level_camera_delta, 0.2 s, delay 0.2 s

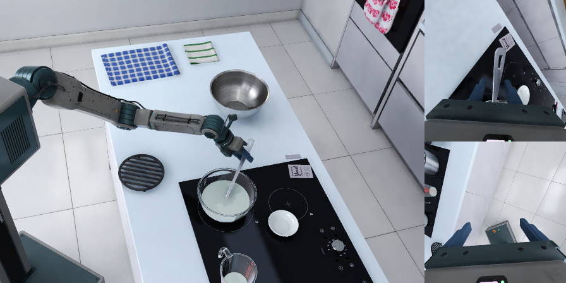R -439 1216 476, 34 94 -2, -71 24 -66, 110. L 246 1455 1220, 65 76 -3, 61 -55 -57, 42. Camera 1578, 6 75 66, 100 -8 0

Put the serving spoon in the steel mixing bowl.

R499500500500500500500 L507509500500500499500
